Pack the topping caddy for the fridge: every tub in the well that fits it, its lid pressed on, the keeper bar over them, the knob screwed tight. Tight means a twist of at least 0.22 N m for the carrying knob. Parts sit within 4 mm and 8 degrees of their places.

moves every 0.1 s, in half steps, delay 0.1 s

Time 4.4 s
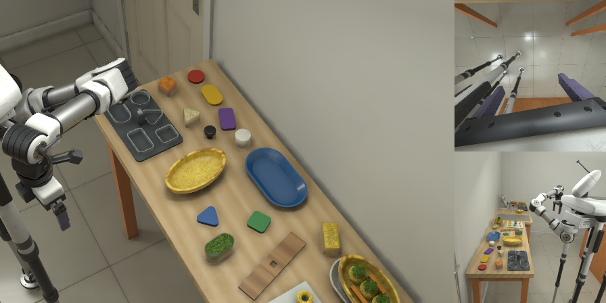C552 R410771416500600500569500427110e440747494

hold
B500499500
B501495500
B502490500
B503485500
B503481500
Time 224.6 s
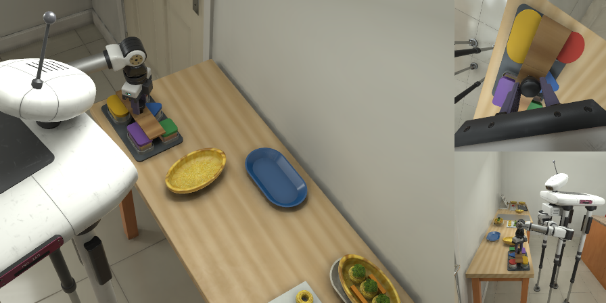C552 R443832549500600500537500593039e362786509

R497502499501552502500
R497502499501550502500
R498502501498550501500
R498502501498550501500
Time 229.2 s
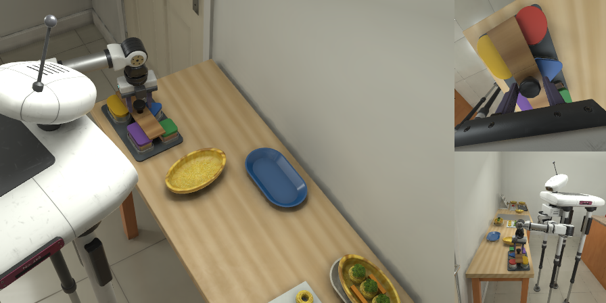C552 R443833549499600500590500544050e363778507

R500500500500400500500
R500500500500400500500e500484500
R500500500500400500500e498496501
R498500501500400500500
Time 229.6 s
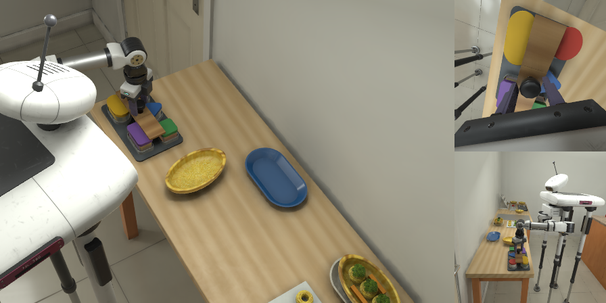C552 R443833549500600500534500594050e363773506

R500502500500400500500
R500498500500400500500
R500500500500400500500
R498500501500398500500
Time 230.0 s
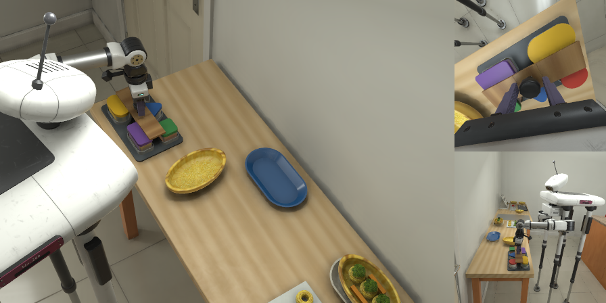C552 R443833549500600500460500592050e363769505

R500500500500400500500e504474496
R502500499500400500500e502490499
R500500500500400500500e500498500
R500500500500400500500e496512502
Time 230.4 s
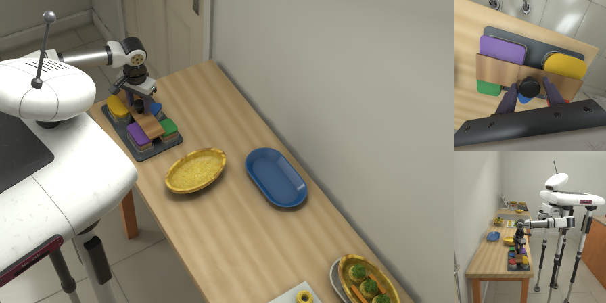C552 R443833549500600500408500539050e364764505

R500498500501400502500
R499502498500400500500e501492497
R499500498500400500500e496512500
R500500500500400500500
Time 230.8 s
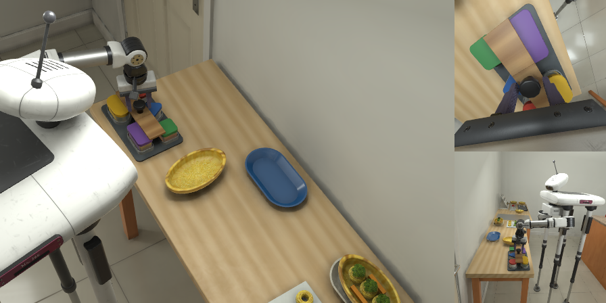C552 R442833549500600500406500465050e364764504

R500500500500400500500e500504500
R500500500500400500500e496510502
R500500500500402500500
R500500500500408500500
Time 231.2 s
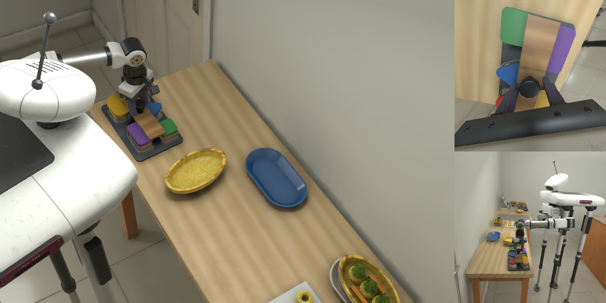C552 R442833549500600500457500410050e364766505

R500500500500426500500e507480496
R500498500500446500500
R500500500500470500500
R500500500
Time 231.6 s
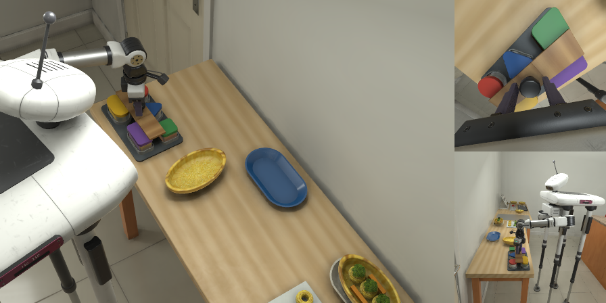C552 R442833549500600500512500401050e365762504

hold
R500500500500500500497
R500500500500500500497
hold
R500500500500500500497
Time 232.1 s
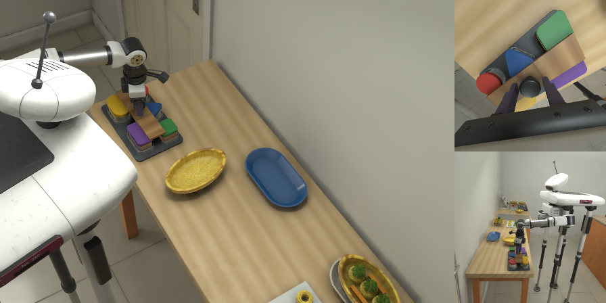C552 R442833549500600500516500401047e365761503

hold
R500500500500500500497
hold
R500500500500500500497
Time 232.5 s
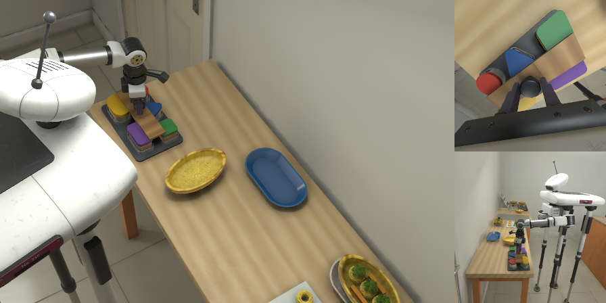C552 R442833549500600500517500401041e365761503

hold
R500500500500500500497
hold
R500500500500500500497
R500500500500500500497
R500500500500500500497
R500500500500500500497
R500500500500500500497
R500500500500500500497
R500500500500502500497
R500500500500514500497
R500502500500528500497
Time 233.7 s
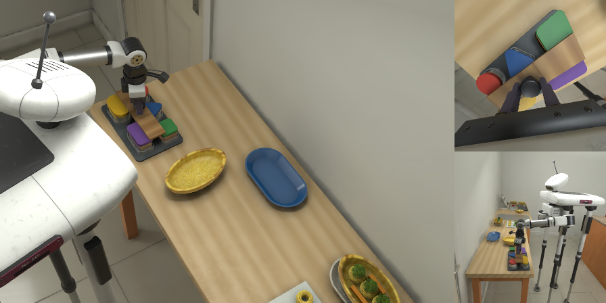C552 R442833549500600500516500401039e365761503

R500502500500540500500
R500504500500546500500
R500502500500550500500
R500502500500552500500
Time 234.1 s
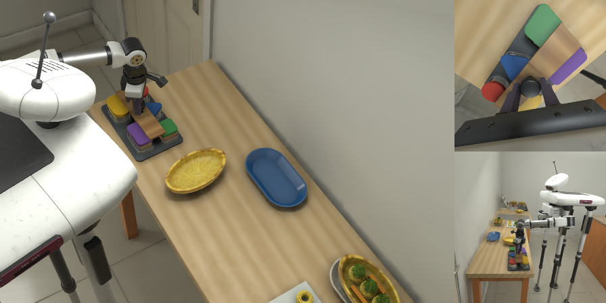C552 R442833549500600500489500401039e364763504

R499502498500552500500
R499502498500552500500
R499502498500552500500
R499502498500552500500
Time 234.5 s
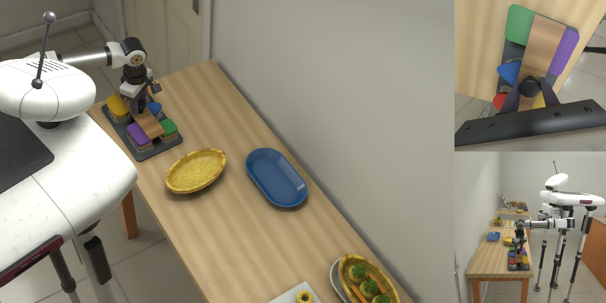C552 R442833549500600500452500412039e364767505

R499502498500552500500
R499502498500550500500
R499502498500550500500
R499502498498552501500
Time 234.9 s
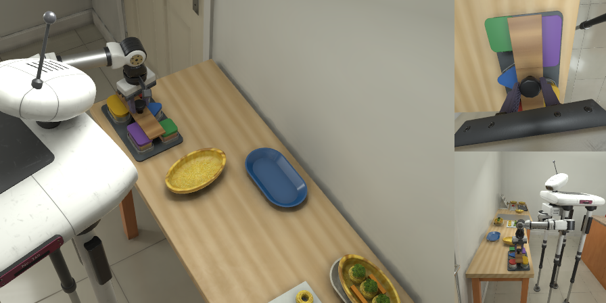C552 R442833549500600500422501437039e363770505

R499502498498552501500
R499502498500552500500
R499502498500552500500
R498502496500552500500
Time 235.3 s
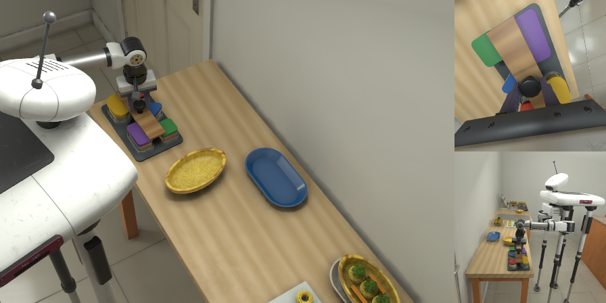C552 R443833549500600500404500471039e363772506

R498502496500550500500
R498502496498550501500
R498502496498552501500
R498502496499552503500
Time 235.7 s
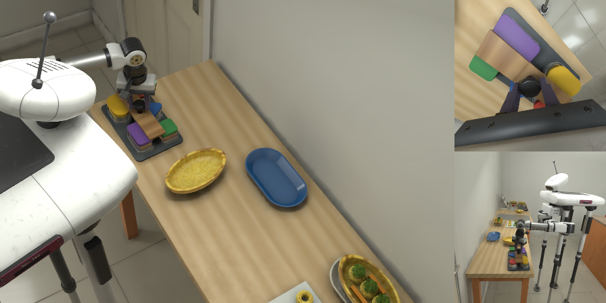C552 R443833549501600500400501509039e362775507

R498502496501552502500
R496502497500552500500
R496502497498552501500
R496502497498550501500
